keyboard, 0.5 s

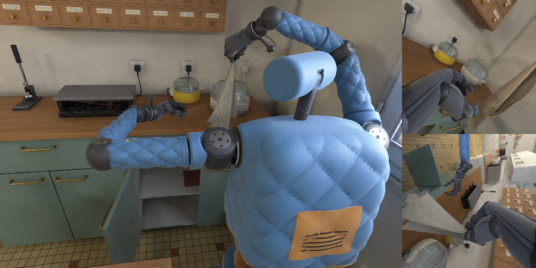R 144 213 973, 5 70 71, -99 14 -7, 0, tips 16 39 125, 24 52 126, 6 49 125, -13 48 121. L -55 448 937, 96 27 4, 4 1 -100, 32, tips 17 -23 124, 26 -71 125, 6 -71 124, -15 -71 121. Camera 1462, 2 51 86, 100 -5 0

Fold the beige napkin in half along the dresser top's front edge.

L> f6 w1 e1 l2
